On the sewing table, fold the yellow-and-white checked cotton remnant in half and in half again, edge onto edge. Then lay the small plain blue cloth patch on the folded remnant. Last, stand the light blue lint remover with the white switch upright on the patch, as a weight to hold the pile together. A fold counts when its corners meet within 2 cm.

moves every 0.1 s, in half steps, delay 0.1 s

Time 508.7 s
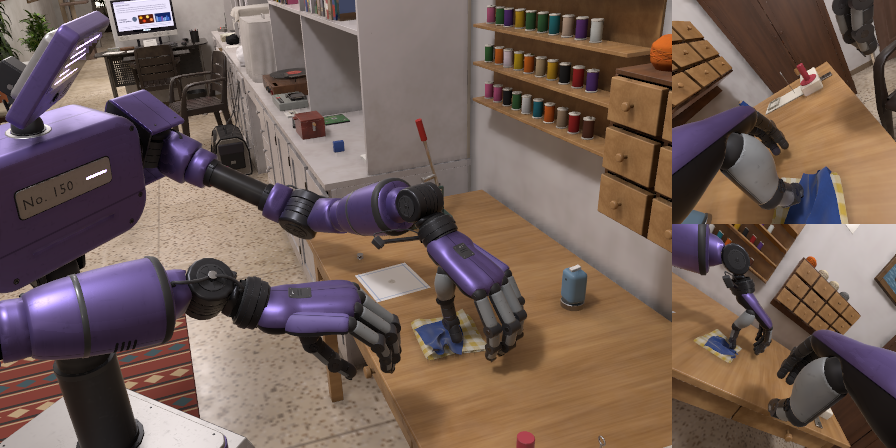C525 R498681480542591504590458508050t526544718i537620719m507620719r478621713l452624691e329609415 L559706522509599486443517581085t526474718i537363719m507363719r478362713l452358691e457675648

L511498500
L511500500
L508500500
L504498501
L501496501
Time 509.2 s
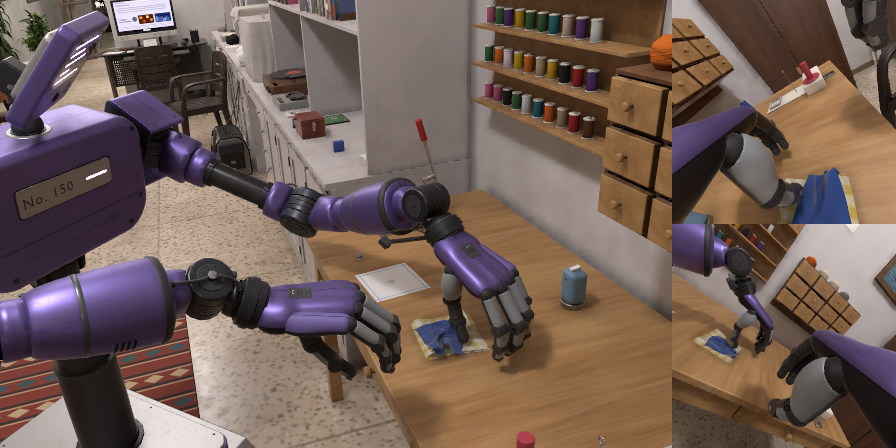C525 R498681480542591504590458508050t526544718i537620719m507620719r478621713l452624691e329609415 L563706522509598486443517581085t526474718i537363719m507363719r478362713l452358691e458672646

hold
hold
L497500500
hold
L494494500
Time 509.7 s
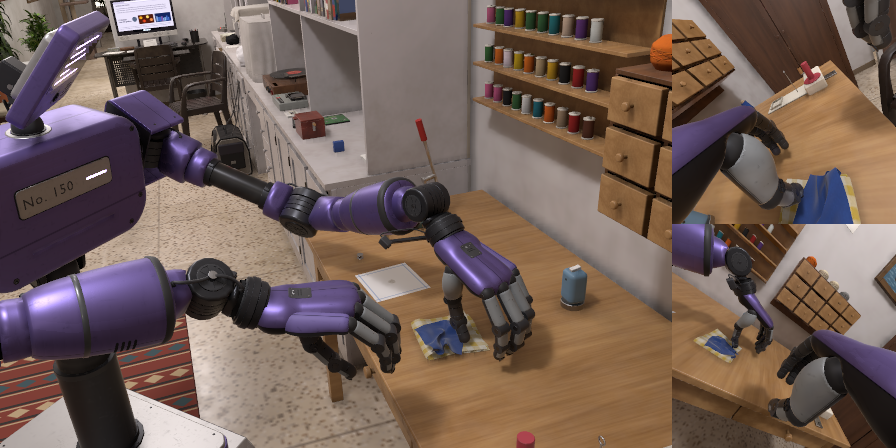C525 R498681480542591504590458508050t526544718i537620719m507620719r478621713l452624691e329609415 L563706522510598485443518580085t526474718i537363719m507363719r478362713l452358691e458672647

L492484500
L484474498
L476470495
L468476492
L461486491
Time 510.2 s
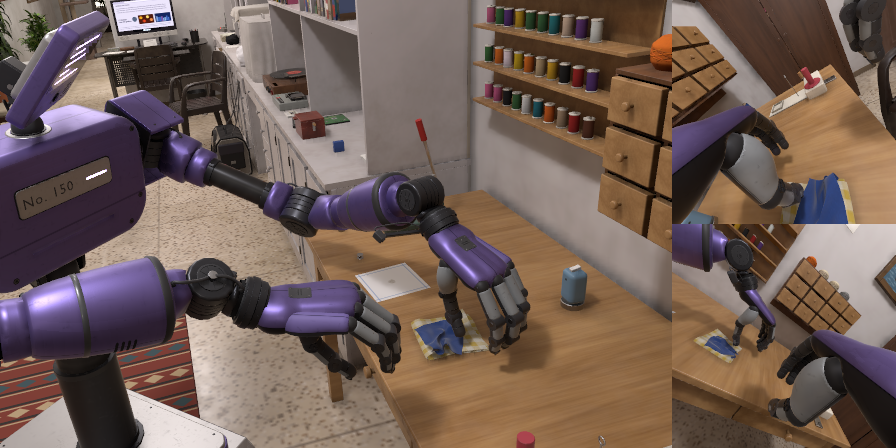C525 R498681480542591504590458508050t526544718i537620719m507620719r478621713l452624691e329609415 L560701522511598485443519580085t526474718i537363719m507363719r478362713l452358691e458673648

L461500491
L468518492
L479526495
L489528497
L496522499
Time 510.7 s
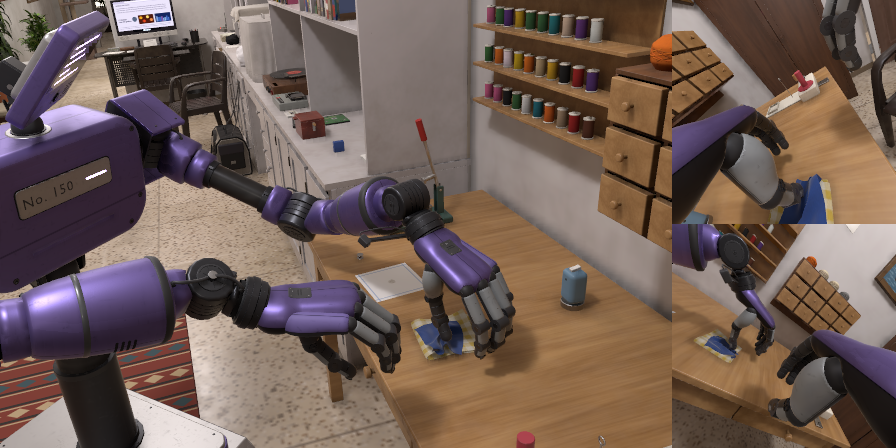C525 R498681480542591504590458508050t526544718i537620719m507620719r478621713l452624691e329609415 L552703520511598485443519580085t526474718i537363719m507363719r478362713l452358691e456677649

L497514500
L497508500
L497506500
hold
hold
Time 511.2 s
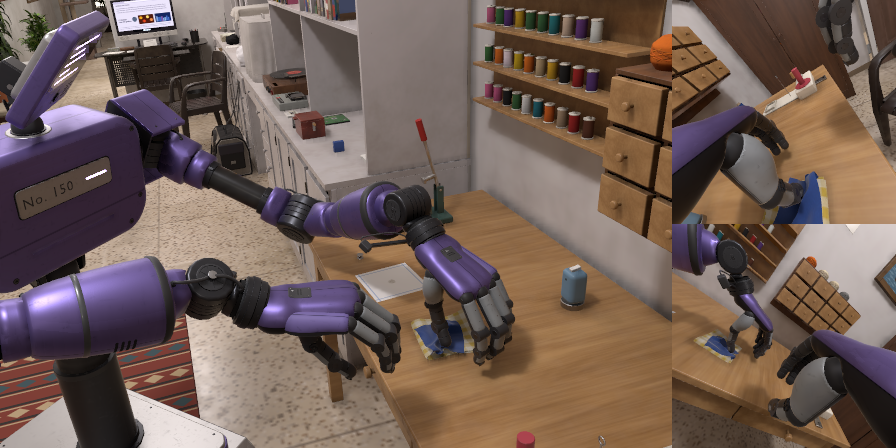C525 R498680480542591504590458508050t526544718i537620719m507620719r478621713l452624691e329609415 L552707520510598485443518580085t526474718i537363719m507363719r478362713l452358691e455679649

L501500501
L504500501
L508500500
L513498502
L514498503
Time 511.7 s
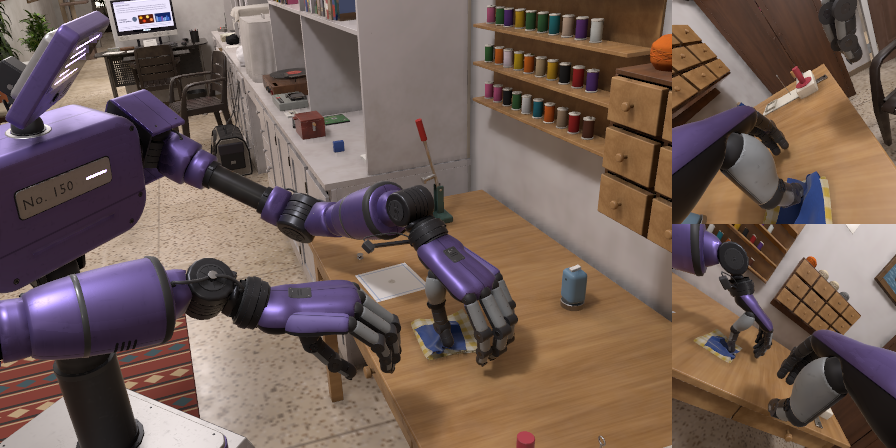C525 R498681480542591504590458508050t526544718i537620719m507620719r478621713l452624691e329609415 L554707520510598485443518580085t526474718i537363719m507363719r478362713l452358691e456678649

L514500503
L513502502
L513500502
L511498503
L511496503
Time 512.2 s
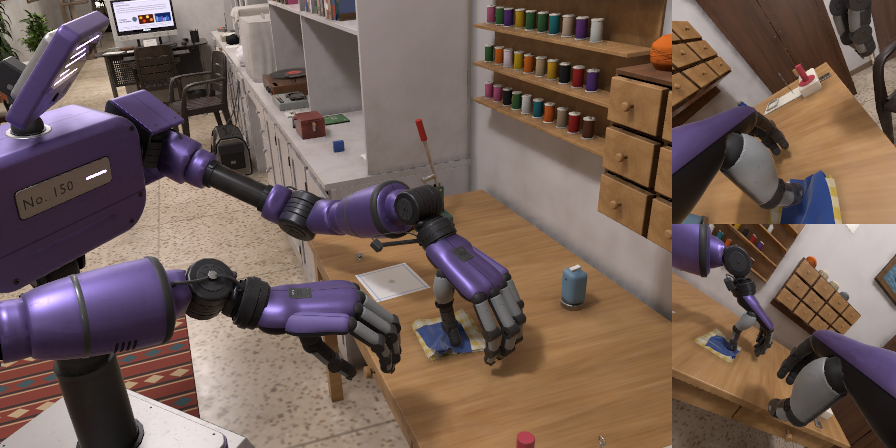C525 R498681480542591504590458508050t526544718i537620719m507620719r478621713l452624691e329609415 L558707520509599486443517581085t527474718i537363719m507363719r478362713l452358691e457675647

L508498503
L506500500
hold
hold
hold
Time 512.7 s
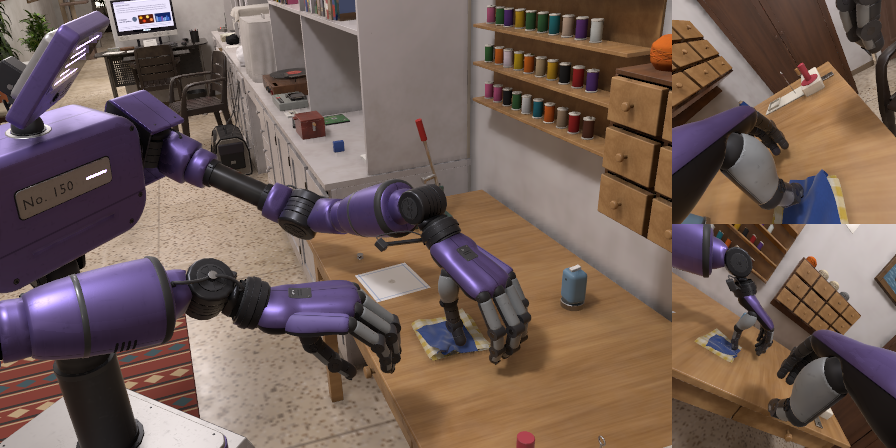C525 R498681480542591504590458508050t526544718i537620719m507620719r478621713l452624691e329609415 L561707520510598485443518580085t526474718i537363719m507363719r478362713l452358691e457674646

hold
L499488501
L499474501
L500454503501500499500
L500444508504502496500
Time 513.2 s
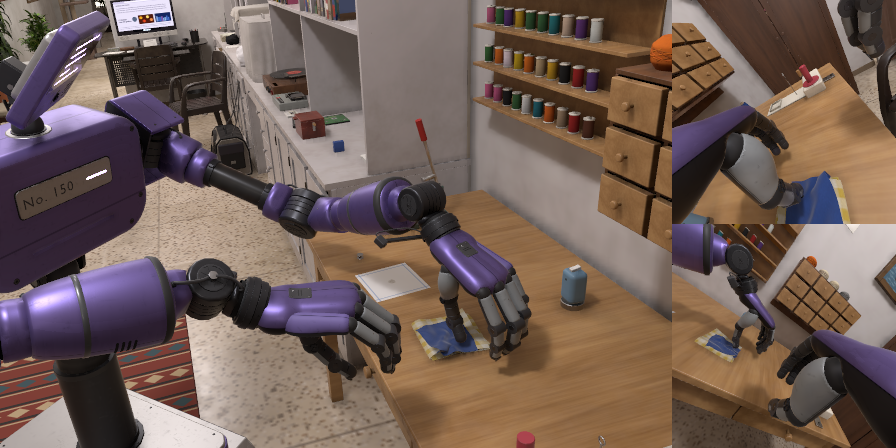C525 R498681480542591504590458508050t526544718i537620719m507620719r478621713l452624691e329609415 L561703521510598485443518580085t526474718i537363719m507363719r478362713l452358691e457673646

L510442527512506486500
L519452543519512479500e521454505
L525464554523514475500
L526470556523514475500
L523476556522514476500
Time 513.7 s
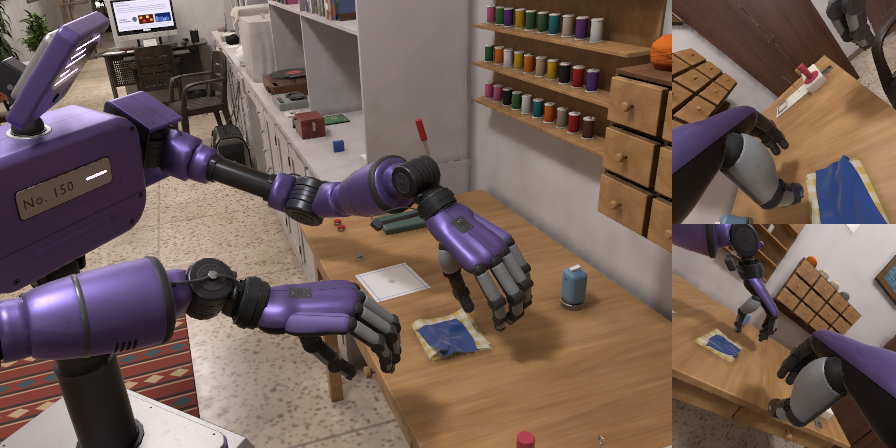C525 R498681480542591504590458508050t526544718i537620719m507620719r478621713l452624691e329609415 L566691531527596498453515587085t526474718i537363719m507363719r478362713l452358691e462666651

L526480556523514475500
L529490553522514473500
L529498550517514472500
L528510548515516472500
L530516549512516472500
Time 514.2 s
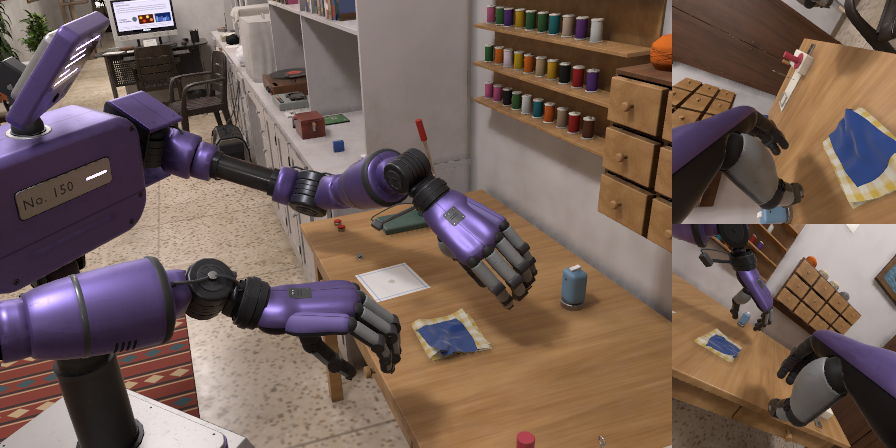C525 R498681480542591504590458508050t526544718i537620719m507620719r478621713l452624691e329609415 L576686545553585509468510594085t526474718i537363719m507363719r478362713l452358691e464665663

L532518547512516472500
L532518547512516469500
L532516547512516469500
L532518547512516472500
L529516541512514475500
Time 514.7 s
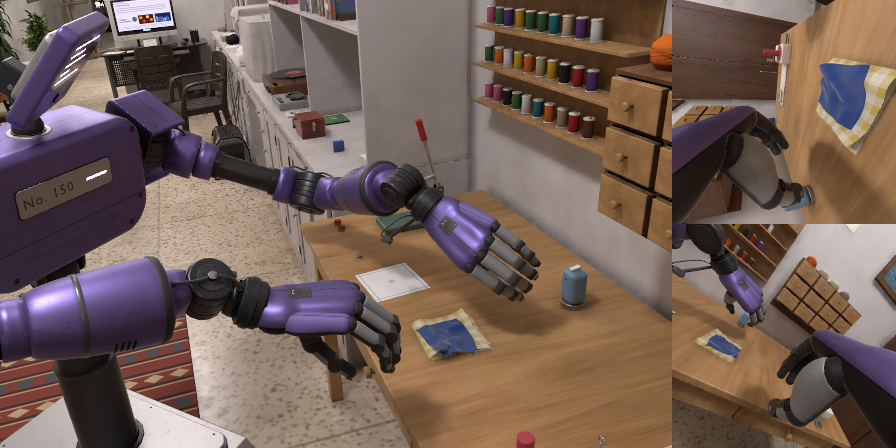C525 R498681480542591504590458508050t526544718i537620719m507620719r478621713l452624691e329609415 L586689558576564507485506599085t526474718i537363719m507363719r478362713l452358691e461671680

L524516536510512479500
L518510527507508482500
L511506520504506487500
hold
L500500503
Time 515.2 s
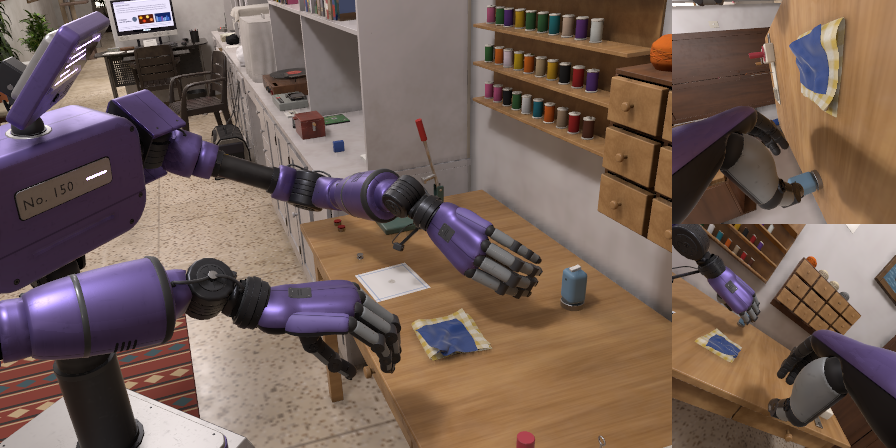C525 R498681480542591504590458508050t526544718i537620719m507620719r478621713l452624691e329609415 L593691565587550504495501600085t526474718i537363719m507363719r478362713l452358691e459674691

hold
hold
hold
hold
L513506499500498500500t500498500r500504500l500505500
L530516499500496500500t500492499i500503500m500502500
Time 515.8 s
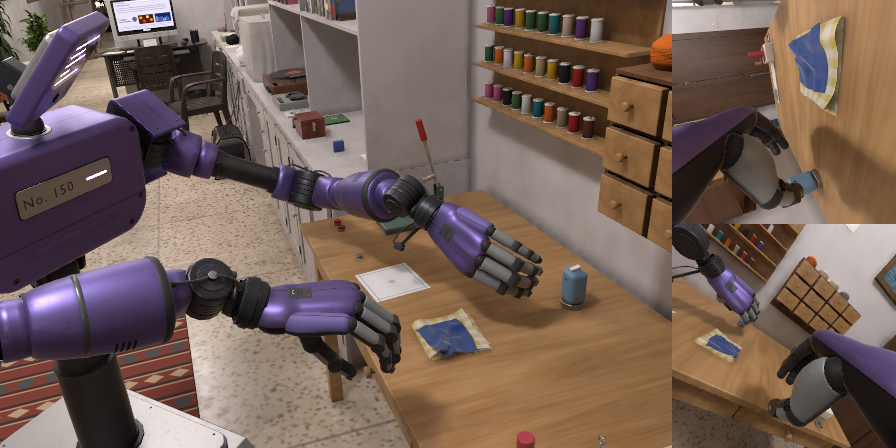C525 R498681480542591504590458508050t526544718i537620719m507620719r478621713l452624691e329609415 L593691565586550504495501600085t526474718i537363719m507363719r478362713l452358691e459674691

L547526499500494500500t500496500m500503500r500503500l500501500
L555528499501494499500t500494499i500503500r500501500l500501500
L559526501500494497500t500487498i500507499m500504499
L561524502t500498500i500501500m500501500
L561522505497498497500t500505501
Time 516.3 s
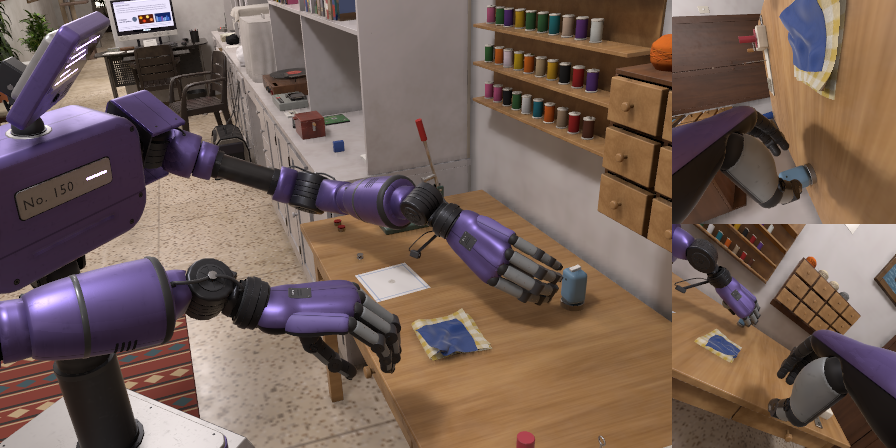C525 R498680480542591504590457508050t526544718i537620719m507620719r478621713l452624691e329610415 L606698565585551510489499599072t527464717i537367719m507366719r478366713l452362691e461672681

L559520509i500498501
L551516509
L541512508t500501500
L528508506
L518502507
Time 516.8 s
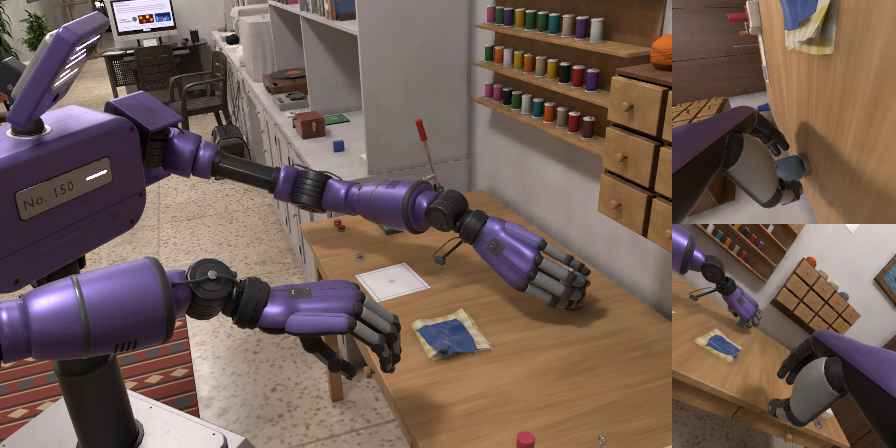C525 R498680480542590504590457508050t526544718i537620719m507620719r478621713l452624691e329610415 L622703566585551511488500599076t527469718i537367720m507367719r478366713l452363691e464666669

L504502504
L496500501
hold
hold
Lt500496500i500505500m500504500r500504500l500503500
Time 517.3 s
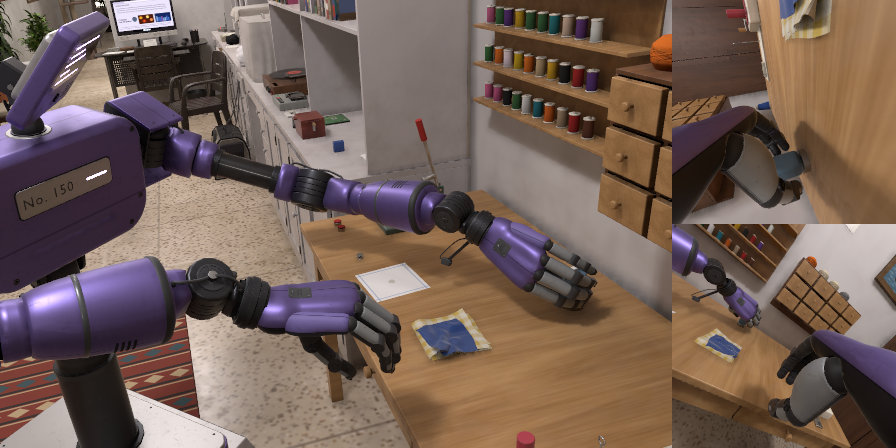C525 R498681480542591504590458508050t526544718i537620719m507620719r478621713l452624691e329609415 L626704567586550510488501599076t527469718i537367720m507367719r478366713l452363691e464664668

L494500500t500488500i500512500m500512500r500512500l500511500
Li500512500m500512500r500512500
Lt500490500i500513500m500512500r500512500l500511500
Lt500491500m500512500r500512500l500512500
Lt500491500i500498500m500510500r500510500l500511500
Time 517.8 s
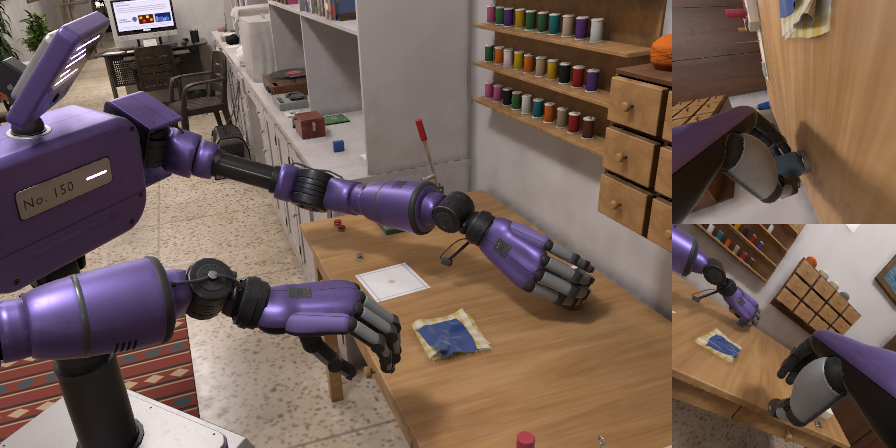C525 R498681480542591504590458508050t526544718i537620719m507620719r478621713l452624691e329609415 L626704567586550510488501599048t527456718i537382720m507381719r478381713l452376691e464664668

Lt500500499i500503500m500500499l500506500
Lt500496498i500505499m500499499r500501500l500503500
Lt500491497i500508498m501501498r500502499
Lt500487497i500507498m500503499
Lt500488498i500506499
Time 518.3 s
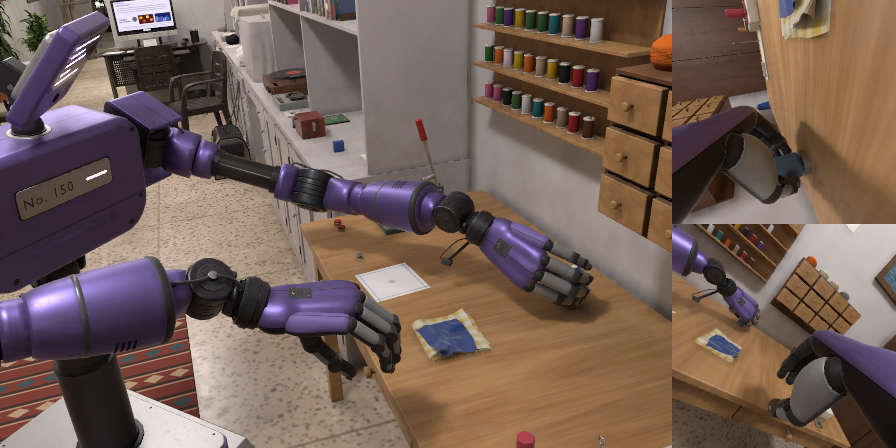C525 R498681480542591504590458508050t526544718i537620719m507620719r478621713l452624691e329609415 L626704567586550510488501599046t527457717i537384719m507384719r478386713l452386691e464664668

Lr501501500
hold
hold
Lr500502499
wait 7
L490488498
L486476500
L477460497
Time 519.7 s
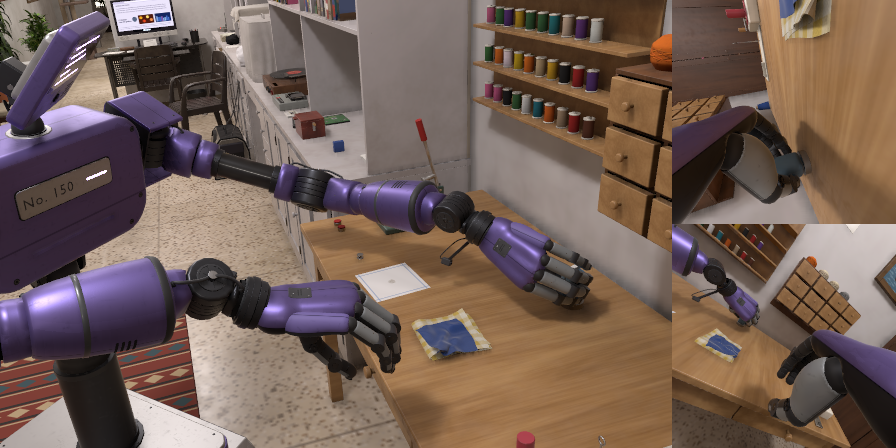C525 R498681480542591504590458508050t526544718i537620719m507620719r478621713l452624691e329609415 L626703567586550510488500599046t527456717i537384720m507384719r478386713l452386691e464664668

L468452492
L447454482
L428464475
L416478465
L416486465
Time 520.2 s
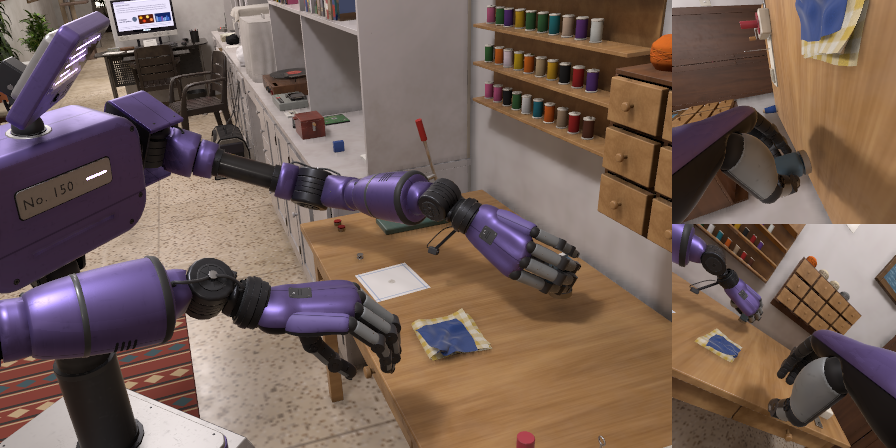C525 R498681480542591504590458509050t526544718i537620719m507620719r478621713l452624691e329609415 L615693564586550509489501599046t527456717i537384720m507384719r478386713l452386691e463667675

L413494462
L411494463
L411492463e493516479
L411492463
L411494463
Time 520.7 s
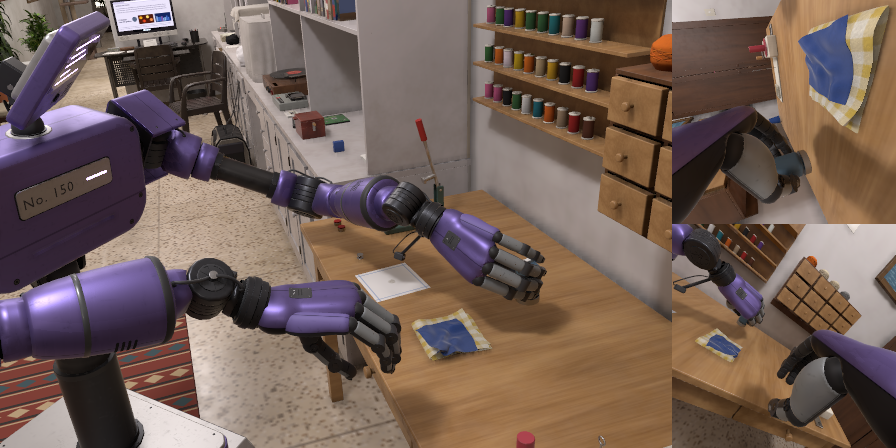C525 R498681480542591504590458509050t526544718i537620719m507620719r478621713l452624691e329609415 L592690555586550509489502599046t527456717i537384720m507384719r478386713l452386691e460675680

L410500465503498503500
L410502468
L409506469
L408508472
L410510473
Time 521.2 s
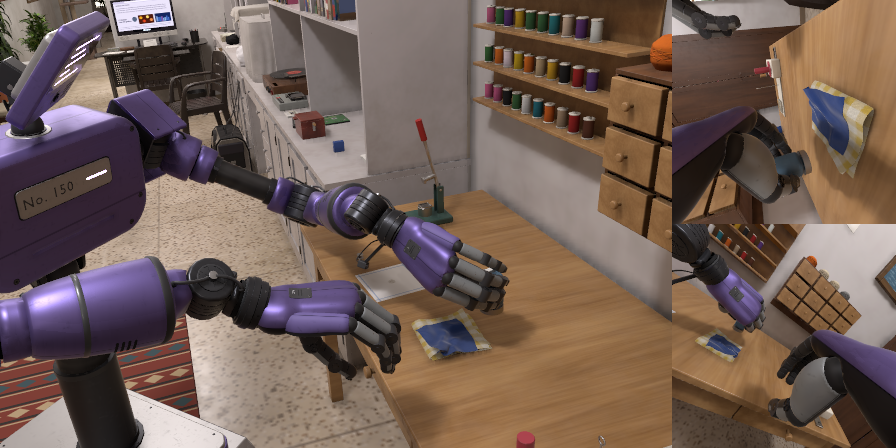C525 R498681480542591504590458509050t526544718i537620719m507620719r478621713l452624691e329609415 L568690546586550509489502599046t527456717i537384720m507384719r478386713l452386691e456682680

L420510478
L431510481
L448508486
L462506490
L480504494
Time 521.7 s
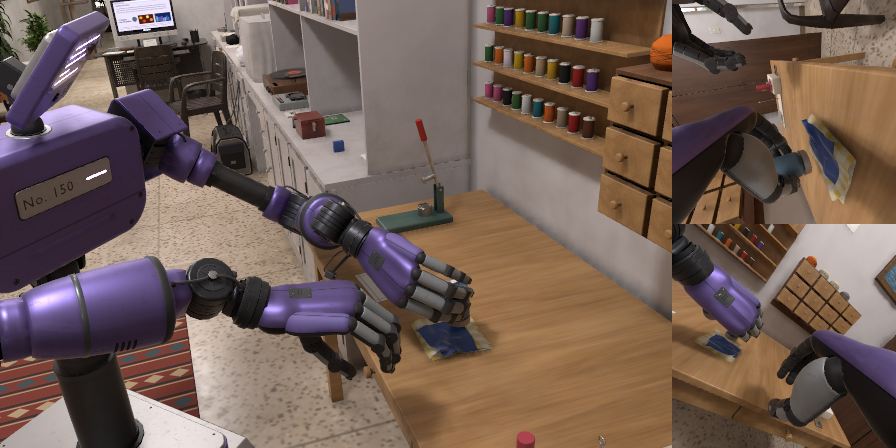C525 R498681480542591504590458509050t526544718i537620719m507620719r478621713l452624691e329609415 L549692541586550509488502599046t527456717i537384720m507384719r478386713l452386691e452689678

L492500497
hold
hold
L497508500
L497518500
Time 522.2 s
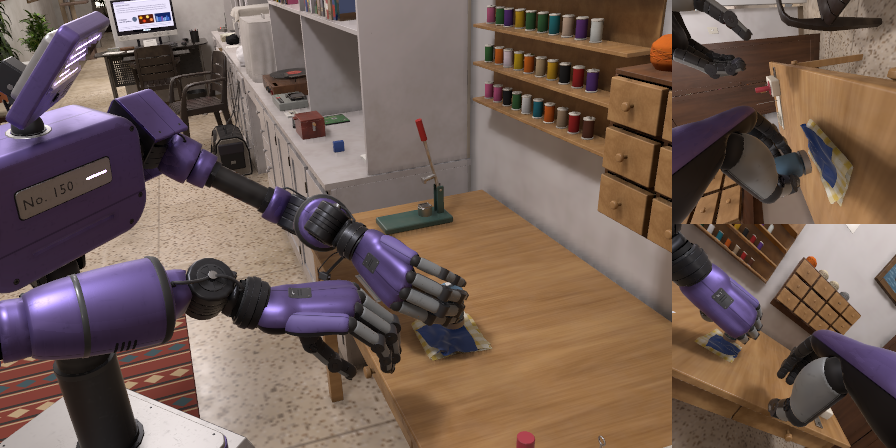C525 R498681480542591504590458508050t526544718i537620719m507620719r478621713l452624691e329609415 L546693540586550510488500599046t527456717i537384720m507384719r478386713l452386691e451689677

L497528500
L497530500
L497526500
L497520500
L497514500
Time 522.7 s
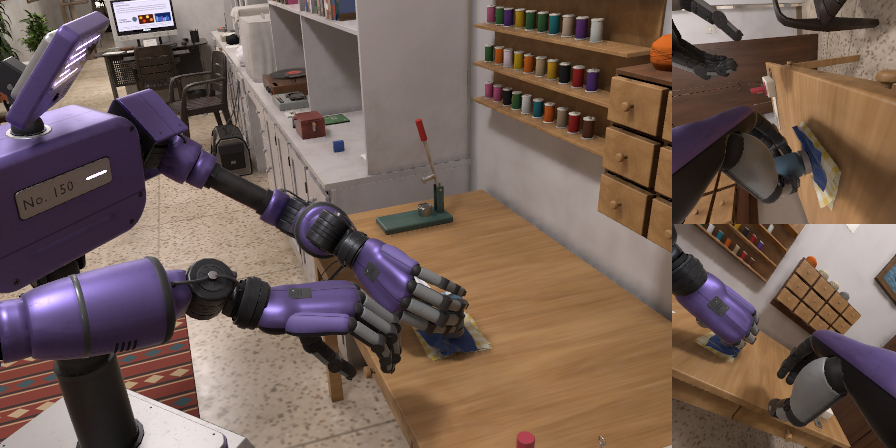C525 R498681480542591504590458508050t526544718i537620719m507620719r478621713l452624691e329609415 L546699540586550510488500599046t527456717i537384720m507384719r478386713l452386691e449692677

L497508500
L497504500
L497502500
hold
hold
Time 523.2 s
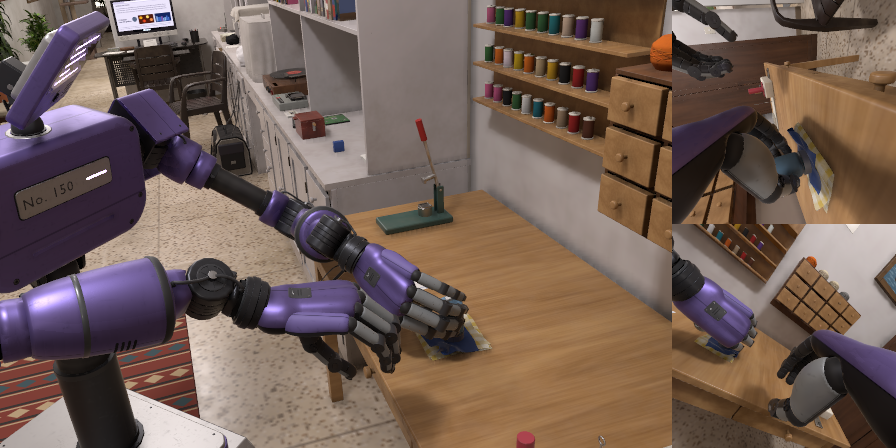C525 R498681480542591504590458508050t526544718i537620719m507620719r478621713l452624691e329609415 L546702540586550510488500599046t527456717i537384720m507384719r478386713l452386691e449693678

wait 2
Lt500495499i500504499m500501500r500501500
L497500500t501500500i500501500m500501500r500501500
Lt500501500i500498500m500498500r500498500l500498500
Lt500502500i500497500m500497500r500497500l500497500
Lt499503500i500496500m500495500r500495500l500495500
Lt499508500i500490500m500491500r500488500l500488500
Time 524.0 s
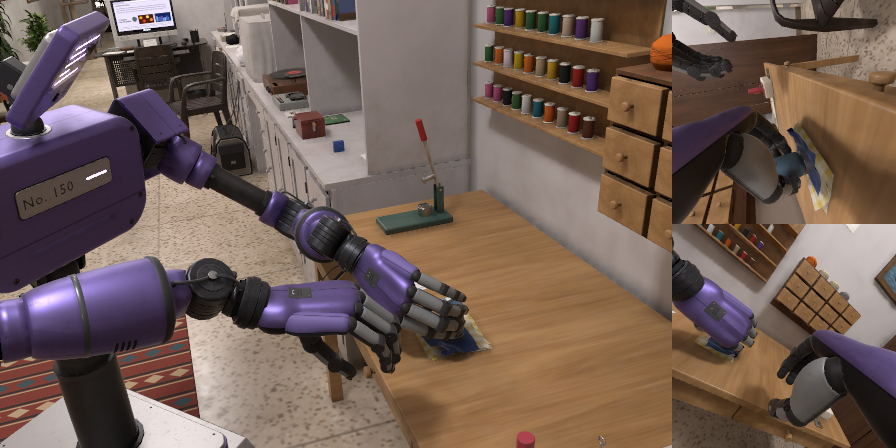C525 R498681480542591504590458508050t526544718i537620719m507620719r478621713l452624691e329609415 L546702540586550510488500599050t528458718i537382720m507383719r478384713l452384691e449693678

Lt499515500i500484500m500484500r500485500l501480500
Li500484499m500484500r500484500l500480499
Li500491499r500488500l500486499
hold
Ll500498500
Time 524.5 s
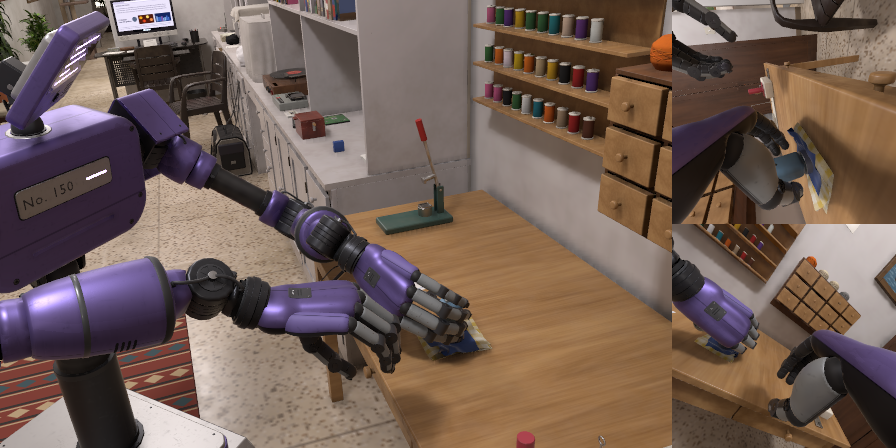C525 R498681480542591504590458508050t526544718i537620719m507620719r478621713l452624691e329609415 L546702540586550510488500599084t526473718i537363719m507363719r478364713l452360691e449693678

hold
hold
hold
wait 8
L493496501
L483490500
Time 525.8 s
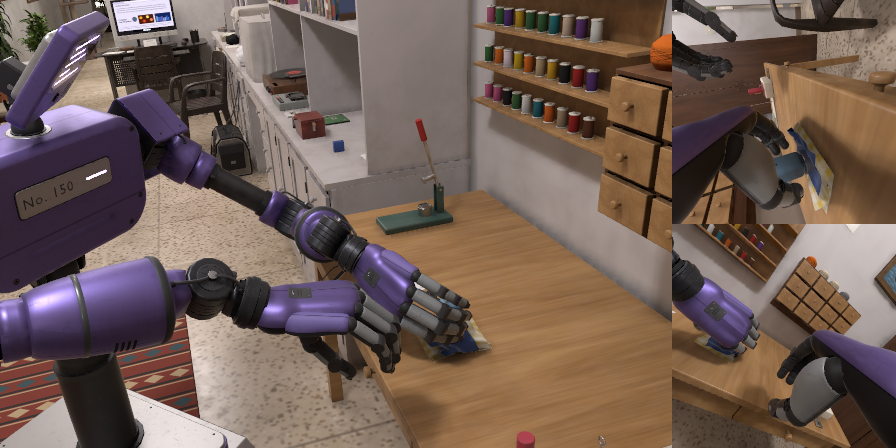C525 R498681480542591504590458508050t526544718i537620719m507620719r478621713l452624691e329609415 L546702540586550510488500599085t526474718i537363719m507363719r478361713l452358691e449693678

L472482497
L462474495
L451464492
L435456491501498501500
L427450488500498506500
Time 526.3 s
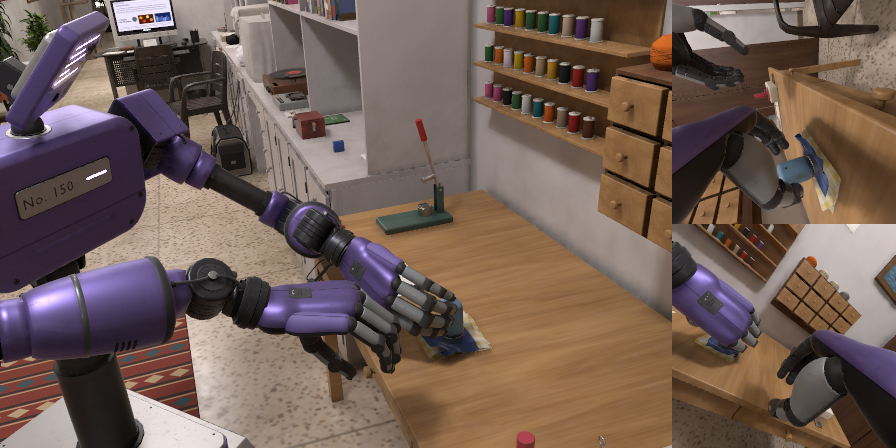C525 R498681480542591504590458508050t526544718i537620719m507620719r478621713l452624691e329609415 L537695539586550509489501599085t526474718i537363719m507362719r478361713l452358691e448693677

L424446488501496510500e512484452
L428444489500492514500e515480441
L428444489500492517500
L427446488500492520500
L427444488500490520500
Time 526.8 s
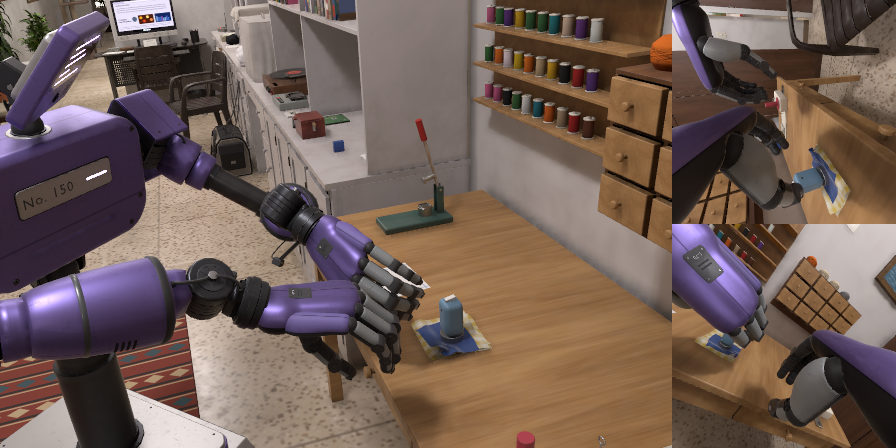C525 R498681480542591504590458508050t526544718i537620719m507620719r478621713l452624691e329609415 L517681537580559511486502599085t526474718i537363719m507362719r478361713l452358691e450691669

L431448486498490518500
L439454489498492516500
L451464492500494514500
L463474494501496510500
L476484495501496507500
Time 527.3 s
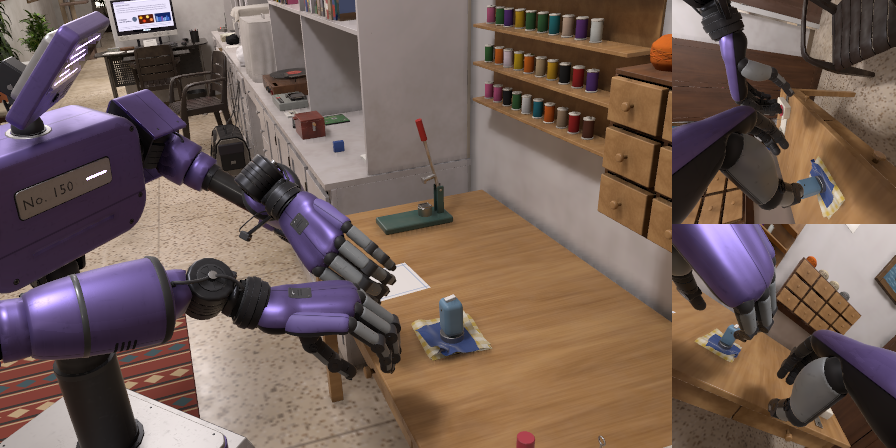C525 R498681480542591504590458508050t526544718i537620719m507620719r478621713l452624691e329609415 L501670534571569513481502598085t526474718i537363719m507362719r478361713l452358691e452687655

L489492497
hold
hold
hold
L496500501
hold
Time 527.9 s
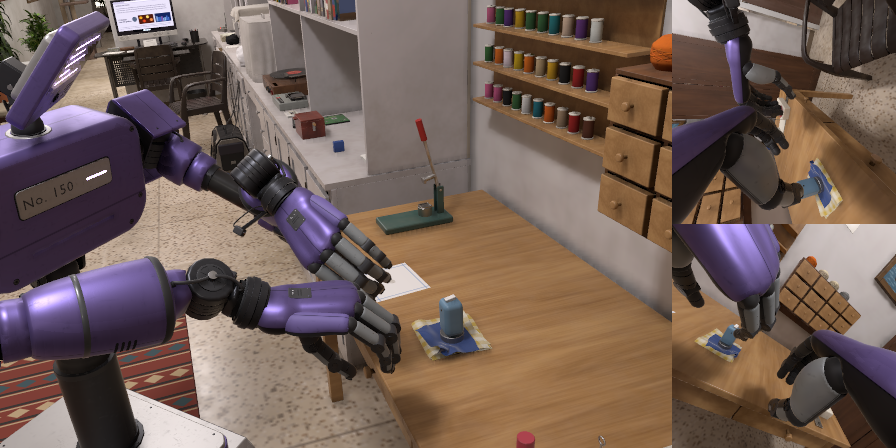C525 R498681480542591504590458508050t526544718i537620719m507620719r478621713l452624691e329609415 L499669534569571514479501598085t526474718i537363719m507362719r478361713l452358691e452685651

hold
hold
hold
hold
hold
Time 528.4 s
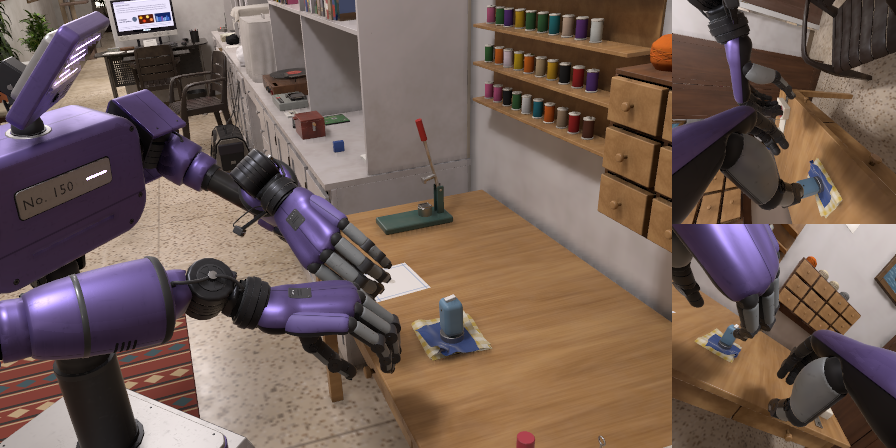C525 R498681480542591504590458508050t526544718i537620719m507620719r478621713l452624691e329609415 L499669534569571514479501598085t526474718i537363719m507362719r478361713l452358691e452685651

hold
hold
hold
hold
hold
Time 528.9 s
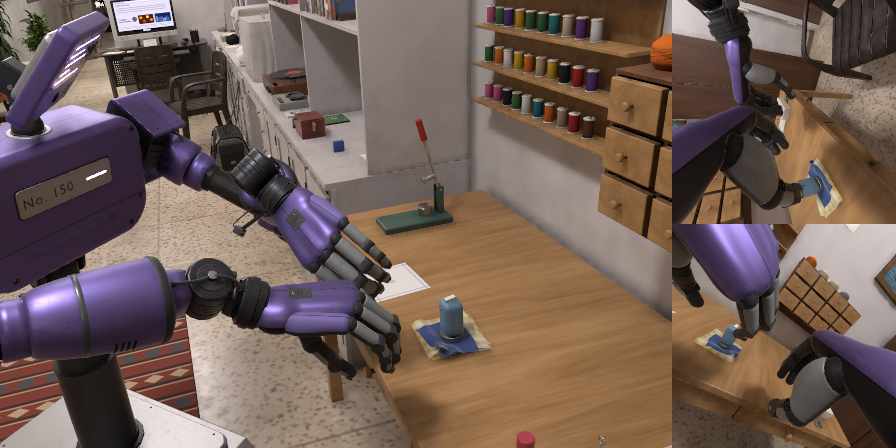C525 R498681480542591504590458508050t526544718i537620719m507620719r478621713l452624691e329609415 L499669534569571514479501598085t526474718i537363719m507362719r478361713l452358691e452685651

done
